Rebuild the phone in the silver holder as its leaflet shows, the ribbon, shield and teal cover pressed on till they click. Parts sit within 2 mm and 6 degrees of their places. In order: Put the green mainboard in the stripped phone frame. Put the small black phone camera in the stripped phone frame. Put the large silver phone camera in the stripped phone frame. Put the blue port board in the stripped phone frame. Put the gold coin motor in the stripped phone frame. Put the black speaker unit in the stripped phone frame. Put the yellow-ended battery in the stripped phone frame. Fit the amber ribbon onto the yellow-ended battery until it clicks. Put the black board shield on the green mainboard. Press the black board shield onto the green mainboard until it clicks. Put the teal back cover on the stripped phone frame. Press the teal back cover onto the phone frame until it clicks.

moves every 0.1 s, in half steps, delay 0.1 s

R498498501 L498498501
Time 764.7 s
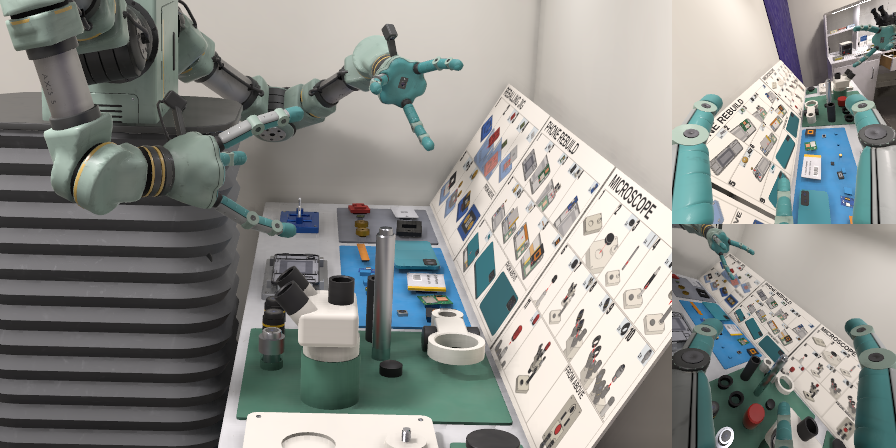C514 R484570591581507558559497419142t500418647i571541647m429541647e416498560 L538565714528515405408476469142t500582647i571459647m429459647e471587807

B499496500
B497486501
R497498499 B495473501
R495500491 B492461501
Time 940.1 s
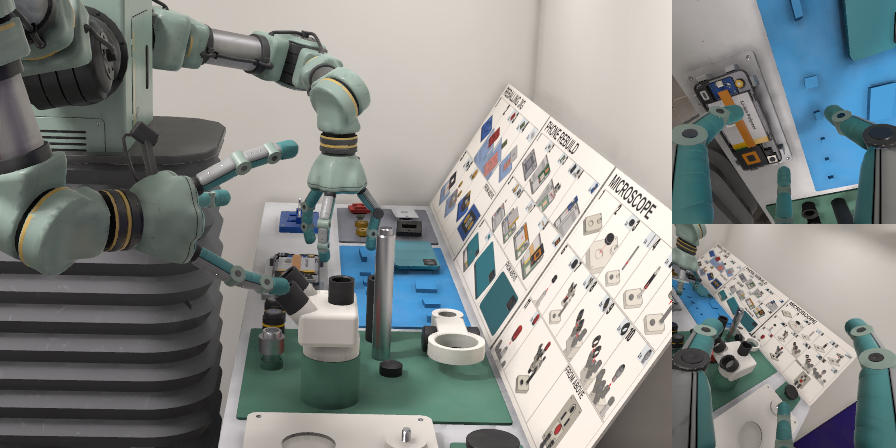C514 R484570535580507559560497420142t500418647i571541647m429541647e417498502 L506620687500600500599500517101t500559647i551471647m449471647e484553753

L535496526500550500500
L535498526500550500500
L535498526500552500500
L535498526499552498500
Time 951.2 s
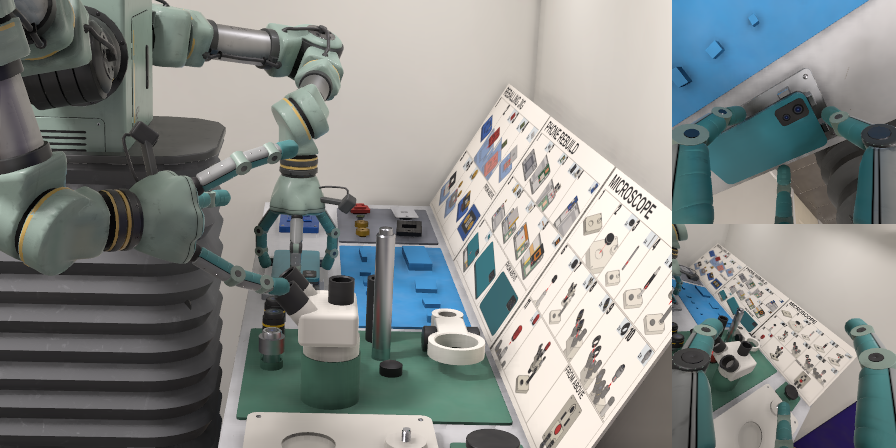C514 R484570535580507559560497420142t500418647i571541647m429541647e417498502 L489626678500600500502500400095t500556647i548472647m452472647e492550745

L498478501e504482498
L498484501
hold
hold
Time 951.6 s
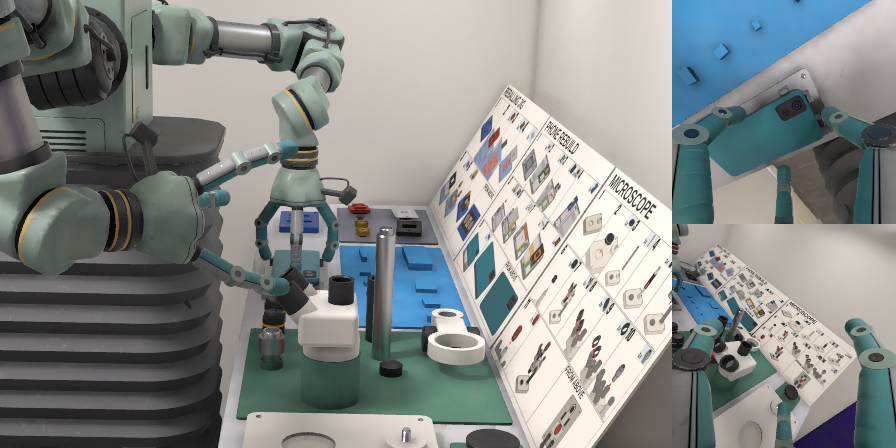C514 R484570535580507559560497420142t500418647i571541647m429541647e417498502 L489624677499600500502500400095t500556647i548472647m452472647e492547745

hold
hold
L498498517t500492500i493504500m507504500
L498500533t500488500i490506500m510506500
L497500548t500489500i490506500m510506500
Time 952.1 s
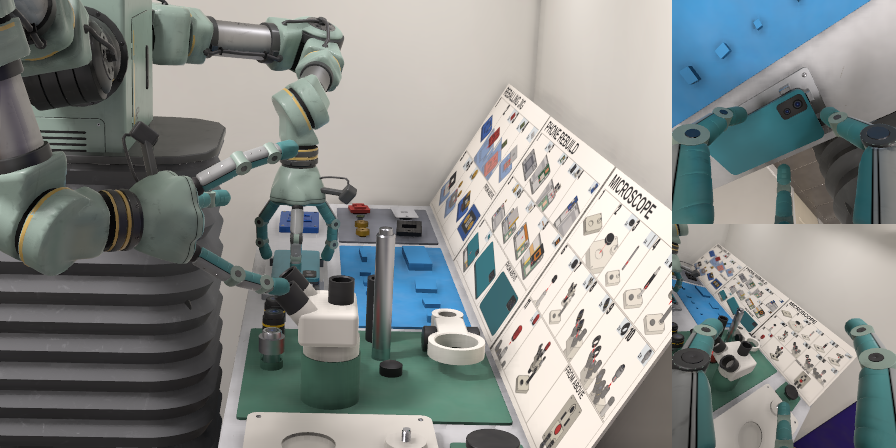C514 R484570534580507559560497420142t500418647i571541647m429541647e417498502 L489624679499600501502501400083t500549647i543475647m457475647e491547747

L497500552499500498500t500489500i490506500m510506500
L497500548t500488500i489506500m510506500
L496502539t500488500i489506500m511506500
L498504526t500487500i489506500m511506500
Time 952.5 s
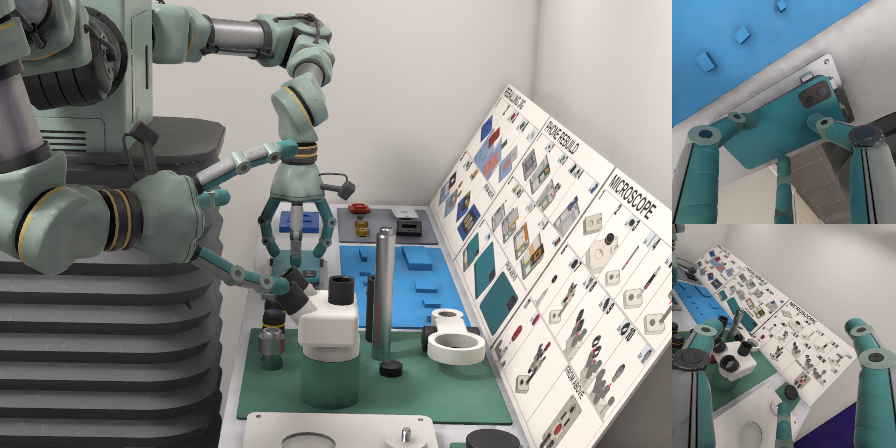C514 R484570535580507559560497420142t500418647i571541647m429541647e417498502 L489624687500600500502500400051t500533647i530483647m471483647e485546754

L499508514t500494500i490506500m510506500
L498510505t500494500i495503500m505503500
L499510503t500499500
L498510501t500494498i496502498m505503498
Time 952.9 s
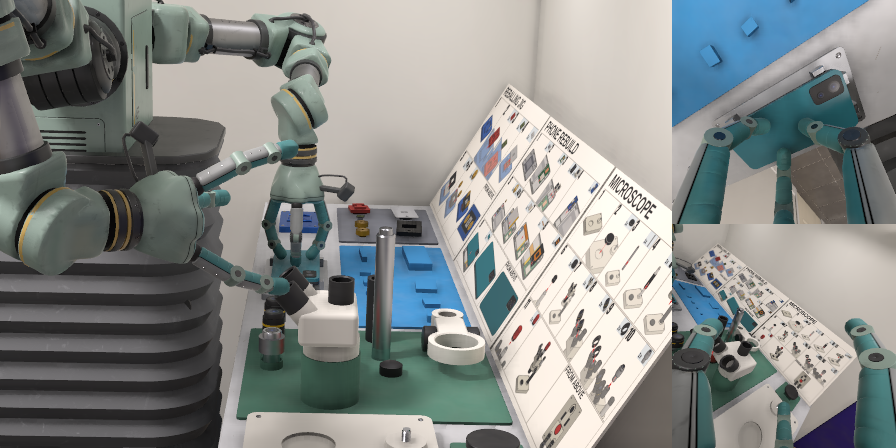C514 R484570535580507559560497420142t500418647i571541647m429541647e417498502 L489625688500600500502500400037t500526647i523487647m477487647e484547755

L498512501t500492497i491505496m509505496
L498514501t500491497i490506496m510506496
L499514503
L498514505
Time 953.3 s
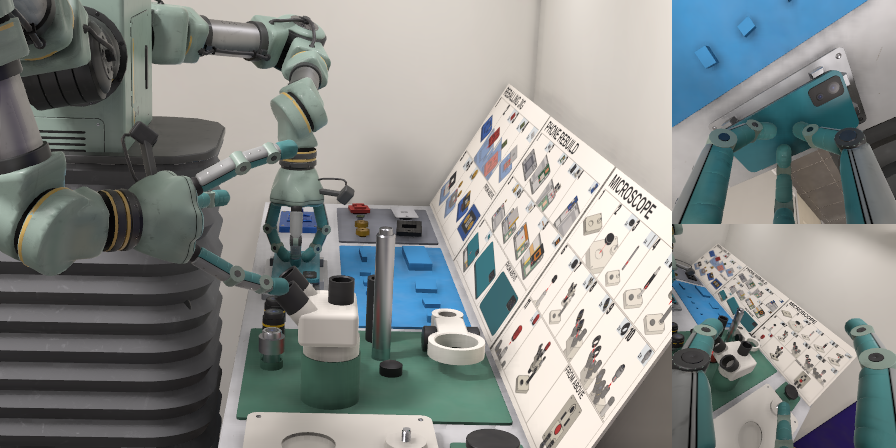C514 R484570534580507559560497420142t500418647i571541647m429541647e417498502 L489627687500600499502499400018t500519644i514492643m486492643e484548755

Lt500506503i507496503m493496503
Lt500508504i508495504
Lt500509505
Lt500509505i507496504m493496504
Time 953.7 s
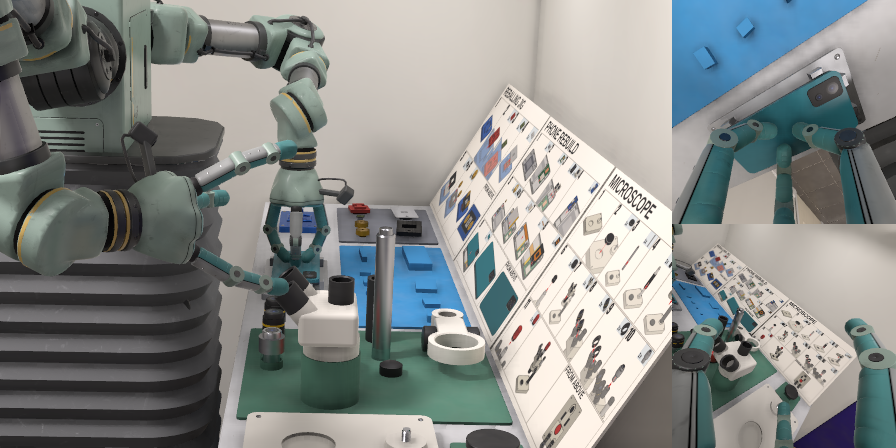C514 R484570535580507559560497420142t500418647i571541647m429541647e417498502 L489626688501600499502499400022t500520644i516491644m484491644e483548756

Lt500509505i507495504m493496504
L498512505t500510504i507495503m493495503
L498502505t500511504i508495503m492495503
L498490505i508494503m492495503
L497478504t500511504i508494503m492495503
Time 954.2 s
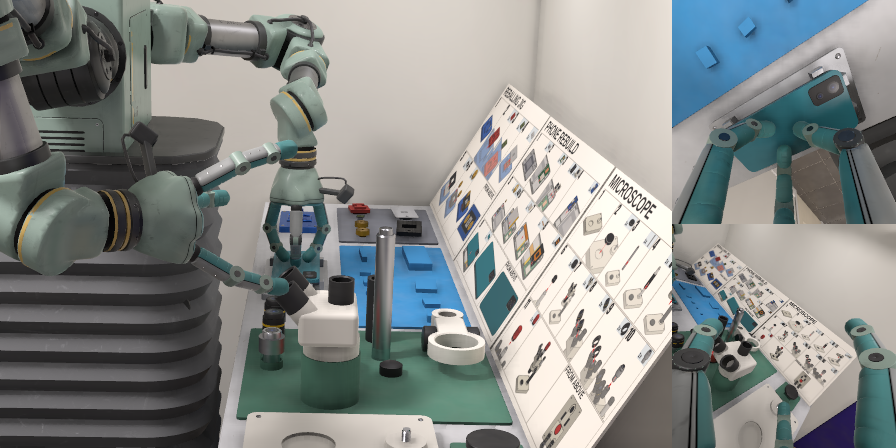C514 R484570535580507559560497420142t500418647i571541647m429541647e417498502 L489626688500600499502499400029t500522646i520489646m480489646e483547756

L500468500t500513502i509494502m492494502
L509458491496500493500t500513499i509495499m491495499
L518450483491500487500t500514497i513493498m487493498
L530444476483500477500t500514498i515492499m485492499
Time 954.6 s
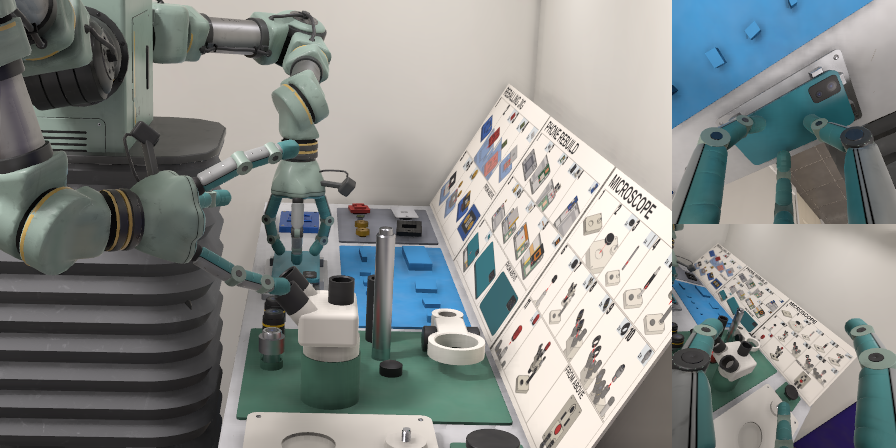C514 R484570535580507559560497420142t500418647i571541647m429541647e417498502 L490620687503600498502498400061t500541648i532481647m468481647e483544756

L539438472479500470500i511494499
L543436470475500468500
L543436470476500470500
L536444474481500474500
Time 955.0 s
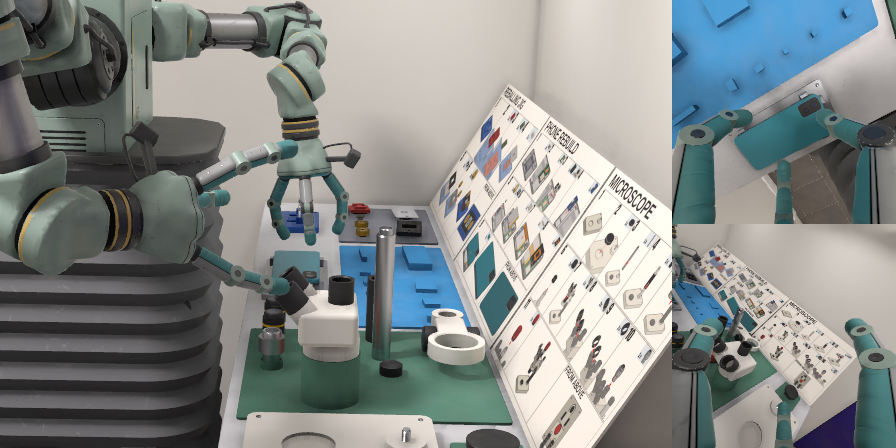C514 R484570535580507559560497420142t500418647i571541647m429541647e417498502 L497611682519597487501486401083t500550647i543475646m457475647e481541759

L531452478484500479500
L519468485
hold
L502492499498500496500
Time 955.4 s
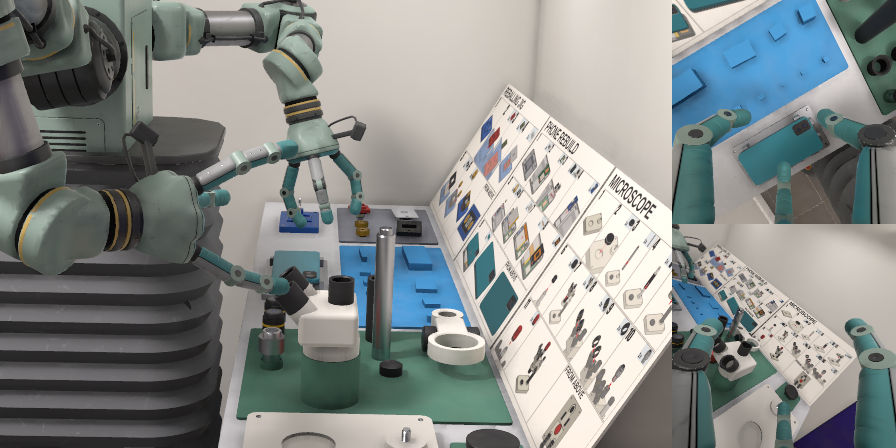C514 R484570535580507559560497420142t500418647i571541647m429541647e417498502 L502605679527594480499480402084t500550647i543475646m457475647e480540760

hold
hold
hold
hold
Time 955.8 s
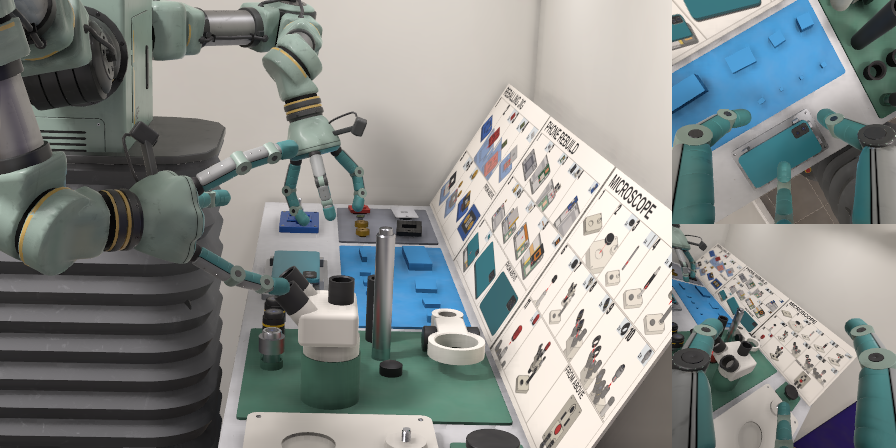C514 R484570535580507559560497420142t500418647i571541647m429541647e417498502 L502604679528594480499480402084t500550647i543475646m457475647e480540760

hold
hold
hold
hold
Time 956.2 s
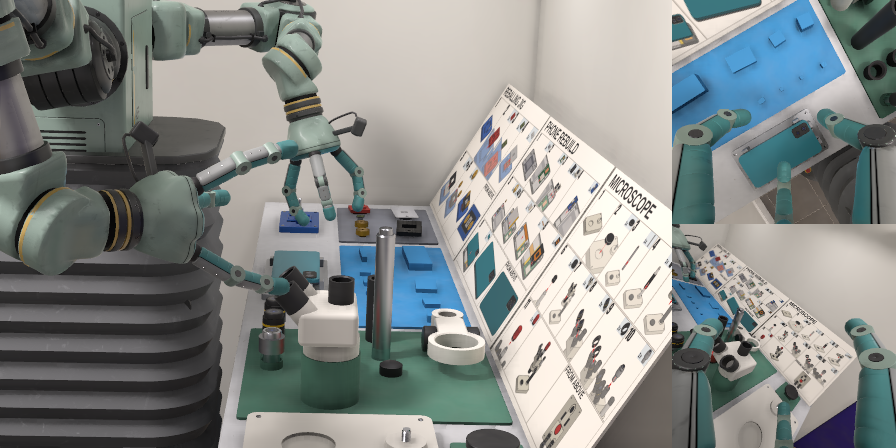C514 R484570535580507559560497420142t500418647i571541647m429541647e417498502 L502604679528594480499480402084t500550647i543475646m457475647e480540760

hold
hold
hold
hold
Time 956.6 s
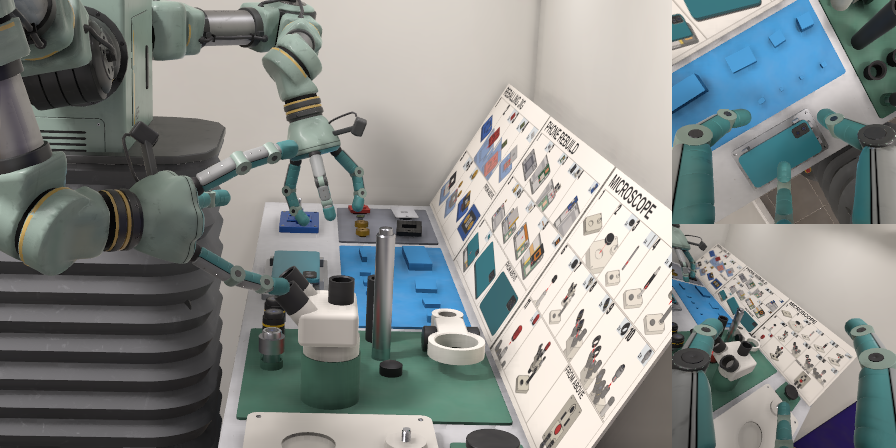C514 R484570535580507559560497420142t500418647i571541647m429541647e417498502 L502605679528594480499480402084t500550647i543475646m457475647e480540760

done
